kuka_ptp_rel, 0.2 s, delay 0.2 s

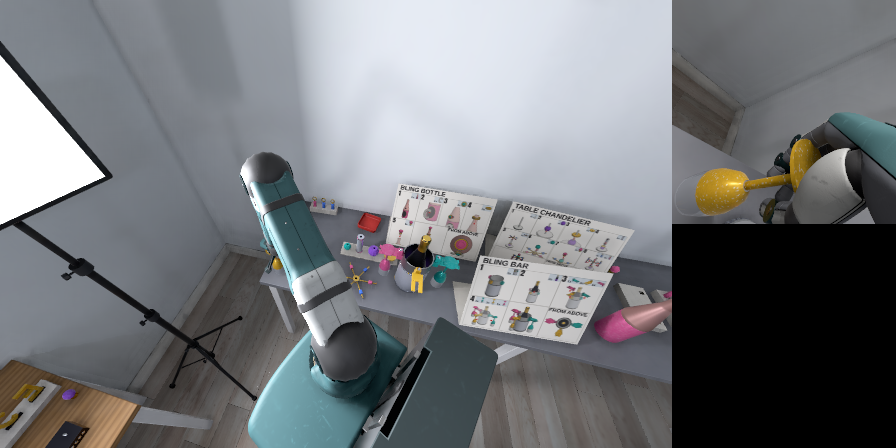R joints 22 56 113 -30 -28, 550 -199 140, 0 -31 -95, 100 1 0, 9, tips 15 32 122, 24 61 125, 6 49 123. Torso joints 804. Base. Head -52 49. Camera -11 111 993, 41 -52 -75, -78 -62 0

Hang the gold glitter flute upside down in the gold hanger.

PTP_REL {A1 2.11, A2 -2.11, A3 -4.80, A4 6.77, A5 -0.12}
GRIP(0.0)
